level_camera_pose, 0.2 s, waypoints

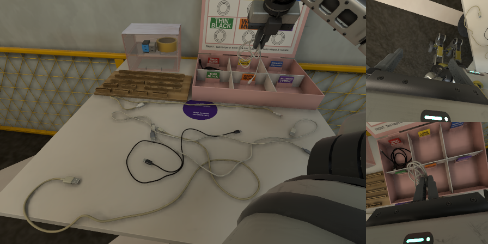R 235 181 563, 7 87 48, 99 0 -13, 7. L -377 -49 -146, 0 100 0, 77 0 64, 110. Base. Head -40 42. Camera 363, 0 67 74, 100 0 0
R559545391507587548599500487007 L406488213500600500577500564110 B500500500 E500500

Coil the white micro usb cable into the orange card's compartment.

R559554392506590543599500487000
